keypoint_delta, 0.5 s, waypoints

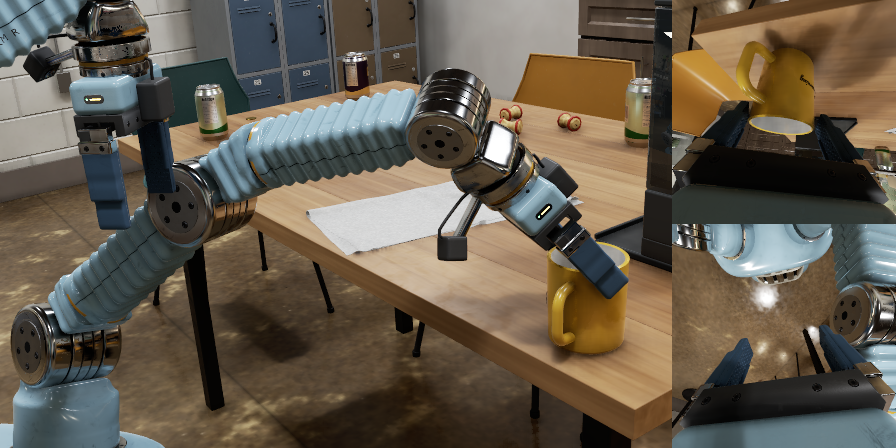R -213 232 742, 0 100 0, 21 0 98, 94. L 230 350 769, 63 77 13, -21 0 98, 94. Camera 439, -3 35 94, 100 8 0

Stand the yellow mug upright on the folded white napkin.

L515531502500501500499500500
